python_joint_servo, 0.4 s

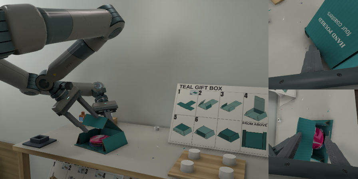R joints 102 -9 -126 120 -119 89 42, 509 19 122, 62 -23 -75, -78 -15 -60, 70. L joints 58 27 -67 68 104 -70 104, 664 55 39, -15 -69 -71, -98 22 -1, 0. Torso joints 749. Base. Camera -81 -884 421, 68 72 -15, 73 -69 -1
right.servo_j([1.776, -0.160, -2.201, 2.100, -2.084, 1.552, 0.735])
right.gripper.move(0.070)
left.servo_j([1.014, 0.471, -1.172, 1.189, 1.820, -1.220, 1.815])
left.gripper.move(0.000)
torso.move(0.749)
base.move(0.000, 0.000, 0.000)

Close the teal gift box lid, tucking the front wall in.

right.servo_j([1.661, -0.144, -2.231, 2.027, -2.183, 1.588, 0.710])
left.servo_j([1.017, 0.474, -1.172, 1.199, 1.830, -1.233, 1.818])
torso.move(0.746)
